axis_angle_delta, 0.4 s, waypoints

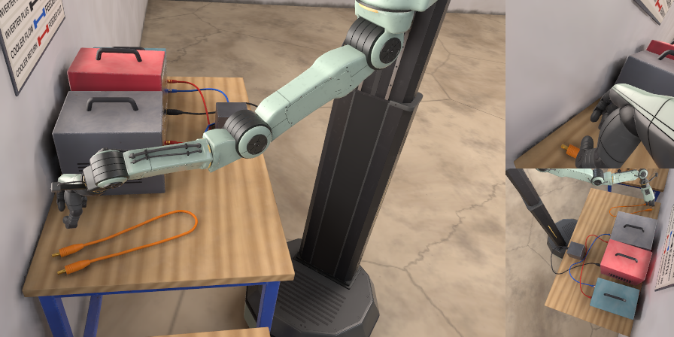R 745 -473 931, 33 -15 -93, -41 -91 0, 18, tips 22 30 129, 23 82 130, 7 52 90, -13 48 80. Base. Camera 1158 297 1725, -69 -39 -61, -55 83 8

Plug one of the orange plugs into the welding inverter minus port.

position: -0.1 0.0 -9.8; gripper: 1.8; thumb: 0.0 0.0 0.0; index: 0.0 0.0 0.0; middle: 0.0 0.0 0.0; ring: 0.0 0.0 0.0
base: 0.0 0.0 0.0
